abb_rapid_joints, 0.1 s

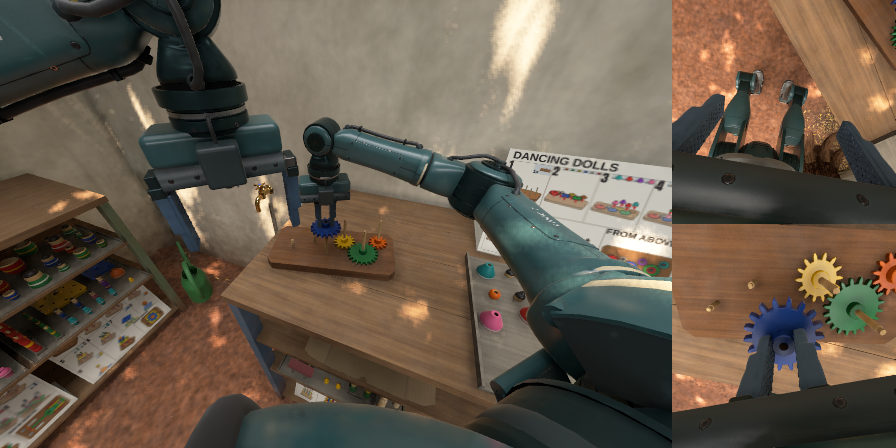R joints 84 34 -75 83 83 -100 62, 532 -183 141, 0 0 -100, -26 -97 0, 21. L joints 110 12 -75 97 -68 106 -89, 352 -14 311, 0 0 -100, 0 -100 0, 110. Torso joints 407. Base. Camera 109 -33 487, 72 -30 -62, -39 -92 0
T_ROB_R: MoveAbsJ [83.7,34.0,-75.4,82.5,83.4,-100.3,62.4], vmax, fine, tool0;
T_ROB_R: g_MoveTo 20.6;
T_ROB_L: MoveAbsJ [109.7,11.7,-74.9,96.8,-67.7,105.7,-89.2], vmax, fine, tool0;
T_ROB_L: g_MoveTo 110.0;
Set_torso [407.2];
Set_base [0.0,0.0,0.0];

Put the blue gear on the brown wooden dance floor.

T_ROB_R: MoveAbsJ [83.3,33.9,-75.6,82.7,83.2,-99.9,62.6], vmax, fine, tool0;
T_ROB_R: g_MoveTo 14.7;
